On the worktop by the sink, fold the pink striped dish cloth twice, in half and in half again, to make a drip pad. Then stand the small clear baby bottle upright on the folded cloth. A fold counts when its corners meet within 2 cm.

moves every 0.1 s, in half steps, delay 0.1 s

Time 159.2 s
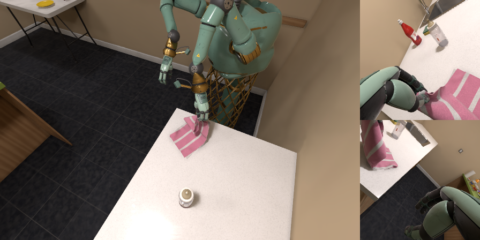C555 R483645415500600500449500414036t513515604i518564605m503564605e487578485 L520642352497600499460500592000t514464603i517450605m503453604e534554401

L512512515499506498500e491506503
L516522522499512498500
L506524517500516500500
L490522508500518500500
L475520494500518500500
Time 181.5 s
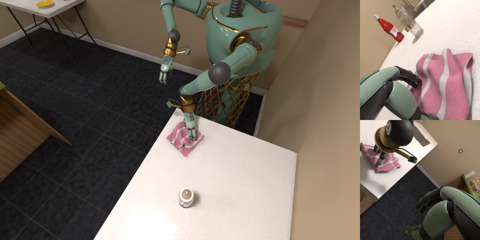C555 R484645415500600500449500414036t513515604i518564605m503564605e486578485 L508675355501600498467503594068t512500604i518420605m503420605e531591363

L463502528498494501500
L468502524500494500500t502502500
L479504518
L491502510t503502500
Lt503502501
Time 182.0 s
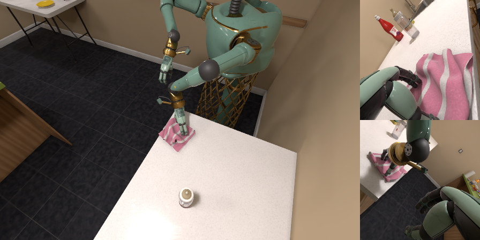C555 R484645415500600500449500414036t513515604i518564605m503564605e487577485 L499675360501600498463503593069t512501604i518420605m503420605e526593368

L501502504
hold
hold
L498474501t502504499i500497500m500498500
L495452498498498501500t502508498i500494500m500494500
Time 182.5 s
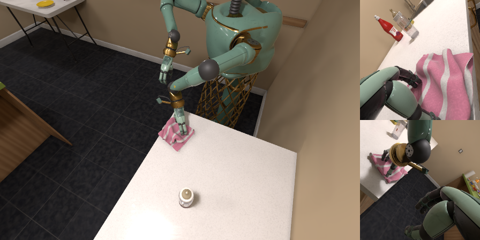C555 R484645415500600500449500414036t513515604i518564605m503564605e487578485 L499675361501600498463502593069t513502605i518420605m503420605e526593368

L487450486496492501500t499506499
L476458472497486503500t498503500
L471474465497478510500
L471492464496470512500
L471500464496466512500
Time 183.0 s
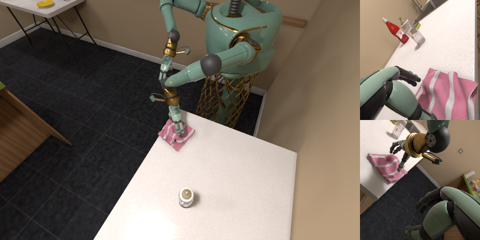C555 R483645415500600500449500414036t513515604i518564605m503564605e487577485 L493664355498600496453502588081t513509604i518414605m503414605e527587367

L470504468494468515500
L479520476496476512500t500499500
L488536485496486508500
L496540495497494503500
L503536501499498503500
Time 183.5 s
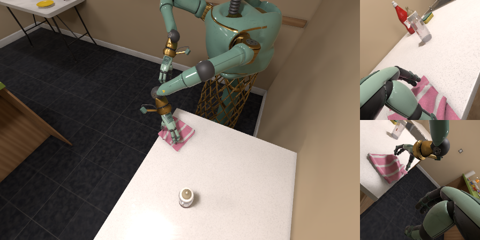C555 R483645415500600500449500414036t513515604i518564605m503564605e487577485 L486669346490599491433499574081t513507604i518414605m503414605e523597371

L506522504
hold
hold
L503498503
hold
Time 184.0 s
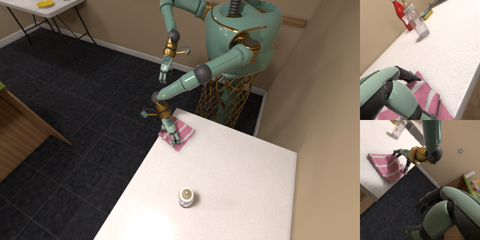C555 R484645415500600500449500414036t513515604i518564605m503564605e487577485 L486674346489599491432499573081t513507604i518414605m503414605e522601372

hold
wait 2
L508498504
L508496504
hold
hold
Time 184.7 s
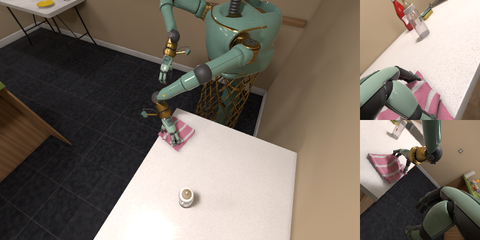C555 R483645415500600500449500414036t513515604i518564605m503564605e487577485 L486674346489599491432499573081t513507604i518414605m503414605e522600372

hold
Lt500494500i500506500m500506500
hold
Lt500488500i500512500m500512500
Lt500491501i500504500m500503500
Lt500483500i500510501m500506500
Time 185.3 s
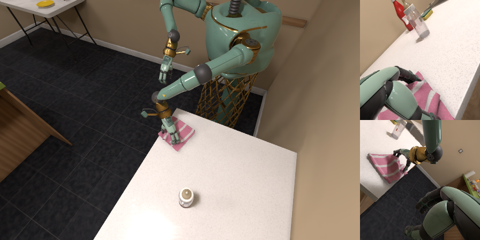C555 R483645415500600500449500414036t513515604i518564605m503564605e487577485 L486674346489599491432499573063t513498604i518424605m503423605e522600372

Lt501477498i499514500m500508500
Lt501480497m500509499
Lt501483496i500513498m500511499
Lt500486496i500513497m500512498
Lt500489497i500511497m500511499
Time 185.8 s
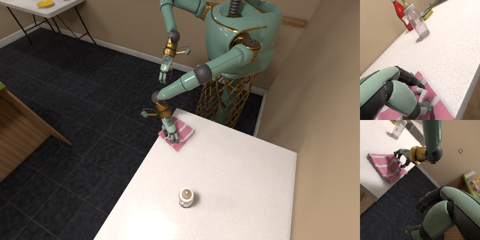C555 R483645415500600500449500414036t513515604i518564605m503564605e487577485 L486674346489599491432499573022t514472602i517441605m503434604e522600372

Lt500492498i500508498m500509499
Lt500494499i500506499m500507500
Lt500495499i500505499m500505500
Lt501493499i500506499m500505500
Lt501493497i500507498m500505499
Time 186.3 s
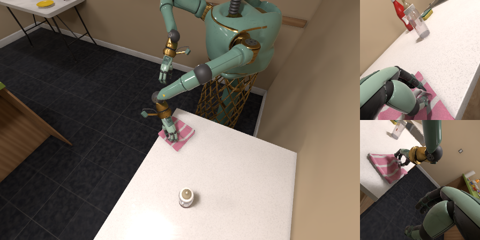C555 R483645415500600500449500414036t513515604i518564605m503564605e487577485 L486674346489599491432499573004t514464601i517449603m503446604e522600372

Lt501492497i500508498m500505499
Lt501491497i500509498m500505499
hold
Lt501490496i499510497m500505499
Lt501489496
Li499511496
L506492504t501488495m501505498
L508478506e502496493
L511464509
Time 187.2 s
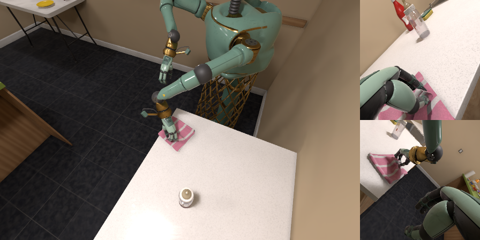C555 R483645415500600500449500414036t513515604i518564605m503564605e487577485 L486673346489599491432499573002t514464602i517450605m503450604e522600372

L515454514
L516454516
L517460518
L513472514
hold
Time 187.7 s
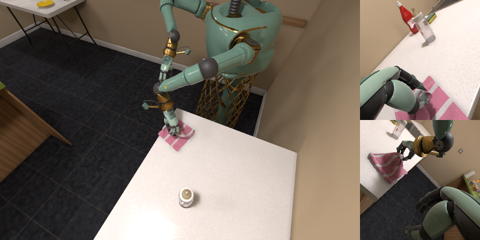C555 R484645415500600500449500414036t513515604i518564605m503564605e487577485 L489663349488599491432499573002t514464602i517449605m504450604e526590368

hold
L503500503
hold
L506496504
L513482513
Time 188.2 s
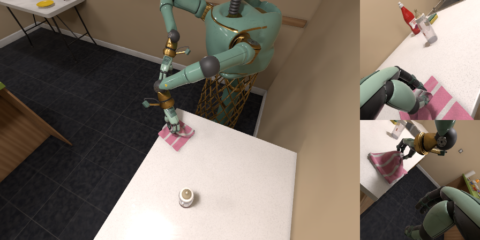C555 R483645415500600500449500414036t513515604i518564605m503564605e487577485 L489661349489599491432499573002t514464602i517449605m504450604e526589368

L523468524
L531456534
L536450538e518468492
L543454545502500495500e518472492
L545462550506498492500e514476497
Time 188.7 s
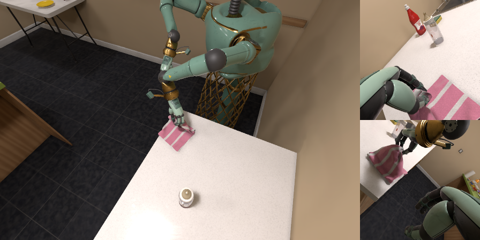C555 R484645415500600500449500414036t513515604i518564605m503564605e487577486 L495653355488599491432499573002t514464602i517449605m504450604e531581366

L548472553509498489500
L549482557510500486500e500470519
L549496557510500486500e491454541
L549506557510500486500e485454554
L549516557511498488500e481466555
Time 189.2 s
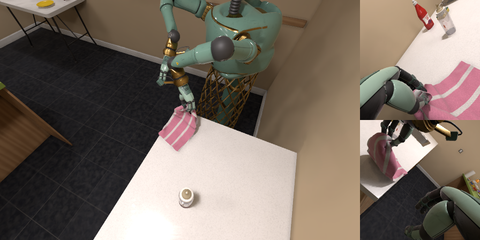C555 R483645415500600500449500414036t513515604i518564605m503564605e487577485 L508646369498600498432500573002t514464602i518449605m504450604e533571369

L549526555511498488500e476480555
L545536550511500490500e471492558
L542544547509500490500e466502562
L538552542e463512572
L534554537e465520577
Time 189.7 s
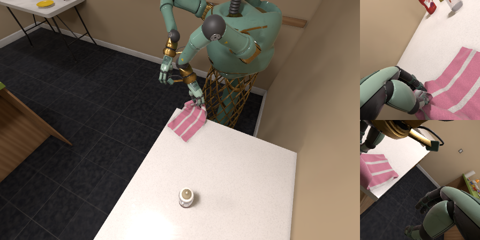C555 R484645415500600500449500414036t513515604i518564605m503564605e487577485 L520655384508600506432501573002t514464602i518449605m504450604e527565386

L527546531e471524565
L520534523e480522545
L513520513e489516523
hold
hold
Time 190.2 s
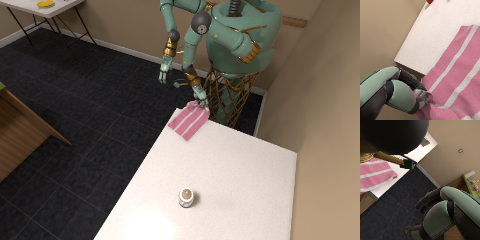C555 R483645416500600500449500414036t513515604i518564605m503564605e487577485 L526665391508599507432501573002t514464602i518449605m504450604e520570401

hold
hold
L503500501
L502502499
hold
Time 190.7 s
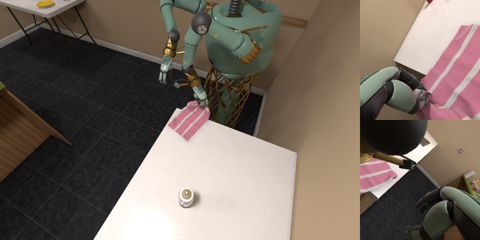C555 R483645415500600500449500414036t513515604i518564605m503564605e487577485 L526666390508599507432501573002t514464602i518449605m504450604e520570401

hold
hold
R504508494492494501500t500505500i500495500m500495500 L502500499
R504516486484486501500 L503498497
R502520480479482501500t500505500i500495500m500495500 L504496494
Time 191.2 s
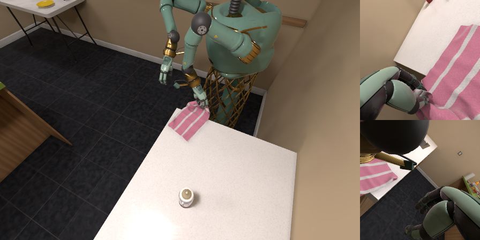C555 R484646414500600496452496413032t513517605i518561605m503562605e486579486 L526666390508599507432501573002t514464602i518449605m504450604e520570401

R501524478475480500500t500505500i500495500m500495500 L504496494
R503526478473478501500t500504500i500495500m500495500 L504498494
R503524478473478501500t500504500i500495500m500495500 L506498494
R503524478473478501500t500504500i500495500m500495500 L506498494
R503526478475478500500t500504500i500495500m500495500 L506496494
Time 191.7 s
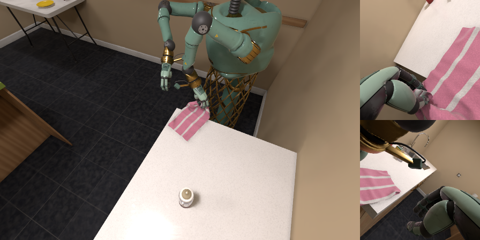C555 R483653407503596473470475408018t513524605i518554605m503554605e483592490 L527665388508599507432501573002t514464602i518449605m504450604e521569400

R502526476475478500500t500504500i500494500m500495500 L504496494
R502524476473478501500t500505500m500495500 L504498492
R502524476473478501500t500505500m500497500 L506498492
R506526475475480502500t500505498i500496498m500498499 L506498494
R519526468482486502500t500502500i500499500m500499500 L505498496
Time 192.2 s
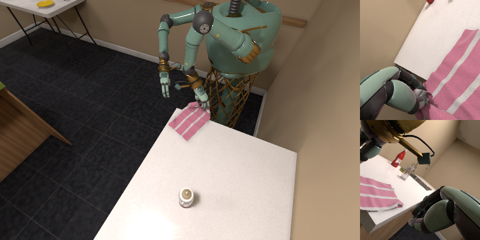C555 R484659399511587452489453413005t513530605i518547605m503548605e483609491 L528664386508599507432500573002t514464602i518449605m504450604e521568399

R533526461487492500500i500501500
R548524454494496500500 L504498499
R555524451
R557524451
R553526457
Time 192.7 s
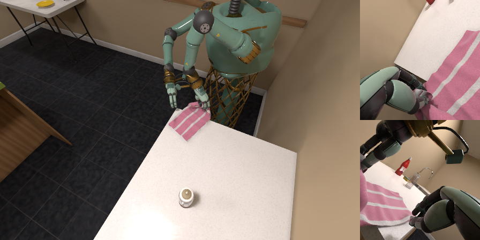C555 R494667387514583446495446416003t513531605i518547605m503547605e488622482 L528664385508599507432501573002t514464602i518449605m504450604e522568399

R541526471
R529524486
R516516497
hold
hold
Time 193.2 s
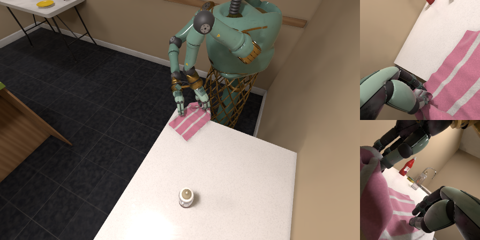C555 R502672381513583446494446416003t513531605i518548605m503547605e495630475 L528664385508599507432501573002t514464602i518449605m504450604e522568399

hold
hold
hold
R503498503
hold
R501498504
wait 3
R503500503
R503504503
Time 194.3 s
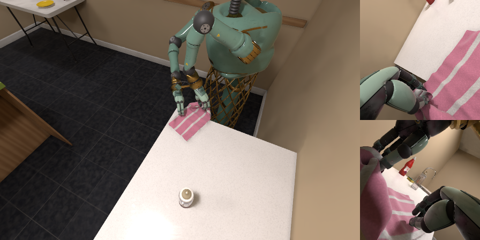C555 R502672381513583446494446416003t513531605i518548605m503547605e495630475 L528664385508599507432501573002t514464602i518449605m504450604e522568399

R503506503
R503506501
R501506502
R501506504
R503506503
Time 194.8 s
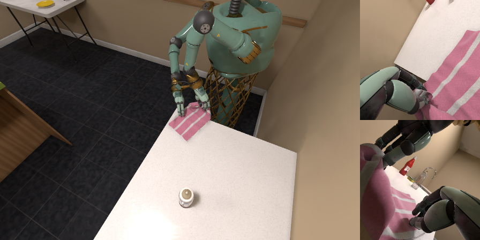C555 R502674381513583446494446416003t513531605i518548605m503547605e496631475 L528664385508599507432501573002t514464602i518449605m504450604e522568399

R503506503
R501506504
R501508504t499498500
R503498501
hold
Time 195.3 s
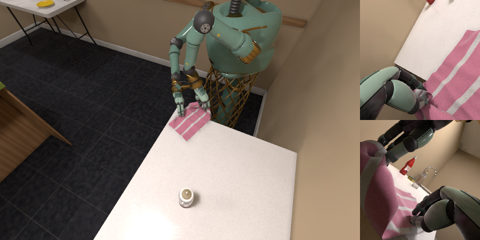C555 R502675381513583446494446416000t514535604i518548605m503547605e496632475 L528664386508599507432501573002t514464602i518449605m504450604e522568399

Rt499496501
hold
hold
hold
hold
hold
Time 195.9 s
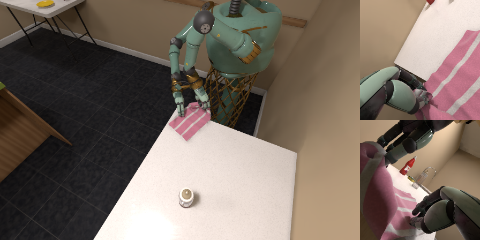C555 R502675381513583446494446416002t513532604i518548605m503547605e496631475 L528664385508599507432501573002t514464602i518449605m504450604e522568399

hold
Rt500497501
R501502504
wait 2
Rt499496502
Rt499495502 Lt500492497i500508497m500503499
Lt499504500i500499499m500496500
R503502501 Lt499516503i500491501m500490501
Rt499494501 Lt499519503i500488501m500489501
Lt499516502m500491501
R503500501t499493501 Lt499508500m500496500
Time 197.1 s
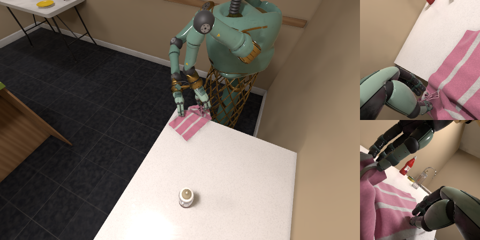C555 R502675381513583446494446416002t513533605i518548605m503547605e496631475 L528664385508599507432501573026t513479605i518441605m504440605e522568399

Lt500502500i500499500
hold
hold
R501504504 Lt500501500i500499500m500499500
Lt500509500i500491500m500491500
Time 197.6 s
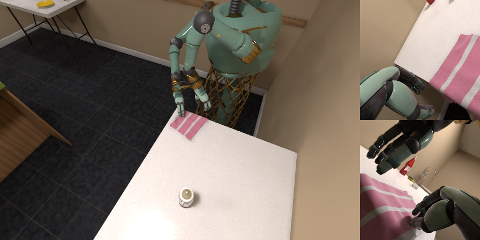C555 R502674381513583446494446416003t513531605i518548605m503547605e496631475 L528664385508599507432501573033t513483605i518438605m504438605e522568399

R503502503t499494501 Lt500512500i500488500m500488500
hold
hold
hold
hold
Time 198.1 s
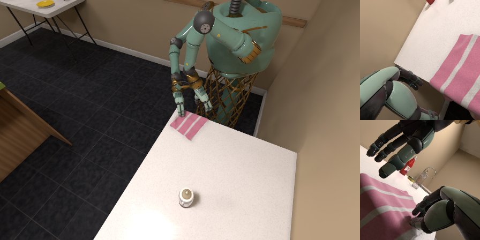C555 R502674381513583446494446416003t512531604i518548605m503547605e496631475 L528664385508599507432501573056t513495605i518426605m504426605e522568399

hold
hold
L503488501
L503474501
L501466504e517474507
R501500504 L501464504e520472510
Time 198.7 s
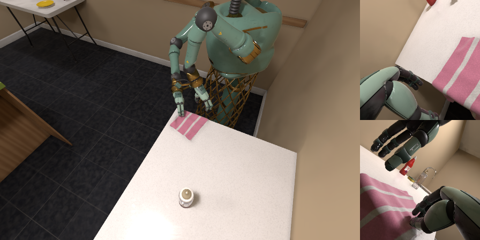C555 R502674381513583446494446416003t512531604i518548605m503547605e496631475 L528660385508599507432500573057t513495605i518426605m504426605e523565399

Rt500494501 L503464501
L503468501
L501480502
hold
hold
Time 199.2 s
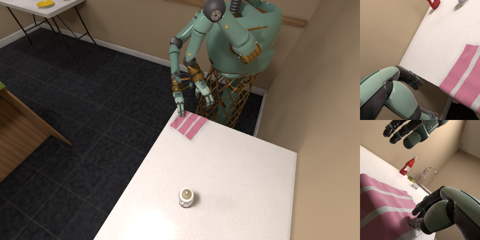C555 R502674381513583446494446416005t513530604i518548605m503547605e496631475 L528652385508599507432500573057t513495605i518426605m504426605e529558400

Rt500496501
hold
Lt500499500i500501500m500502500
L494492487499502503500t500496500i500505500m500505500
Rt499497501 L480482467497502503500
R503502501 L470476449496504506500t500496500
L463474441496504506500t500497500i500502500
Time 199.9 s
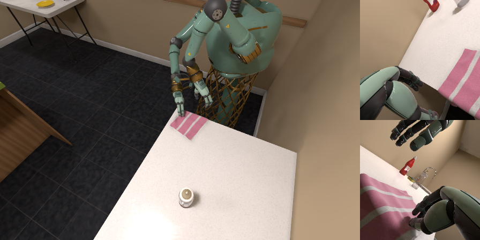C555 R502674381513583446494446416004t513530604i518548605m503547605e496631475 L525650380507600506433500574050t513492605i518430605m504430605e531557397

L456488441494504506500t500501500i500501500e495510468
L451506443493504504500t500497500i500503500m500502500
Rt500497501 L448522446492504503500t500499500i500499500m500501500
Rt500498501 L446534449492506503500t500499500i500499500
L452544457493504504500
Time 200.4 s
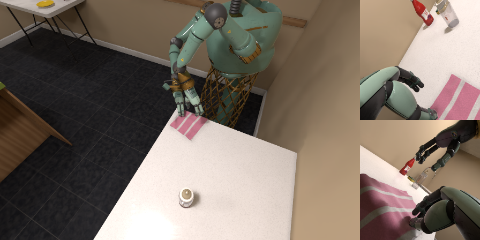C555 R502674381513583446494446416004t513530605i518548605m503547605e496631475 L513650365504600502435501576045t513490605i518432605m504432605e528561391

L461552467495504504500
Rt499497501 L478562480
R503500503 L494572496e473564490
L501566504
L504552505
